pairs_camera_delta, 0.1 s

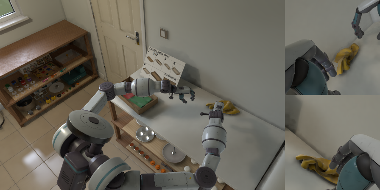R 566 131 1769, 23 42 88, 42 -86 30, 50, tips 21 23 153, 30 93 155, 6 93 154. L 371 41 1869, 41 65 64, -88 46 11, 33, tips 21 -31 153, 30 -85 154, 6 -85 155. Base. Camera 2293, -6 -71 -71

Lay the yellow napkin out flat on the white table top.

R: position x=+0 y=+0 z=+0 grip=-1 index index_x=+0 index_y=-1 index_z=+0 middle middle_x=+0 middle_y=+0 middle_z=+0 | L: position x=+30 y=-9 z=+12 rotation rx=-5.6 ry=-3.5 rz=-3.5 grip=+2 thumb thumb_x=+0 thumb_y=+1 thumb_z=+0 index index_x=+0 index_y=-2 index_z=+0 middle middle_x=+0 middle_y=-2 middle_z=+0 | base forward=+0 left=+0 turn_left=+0.0
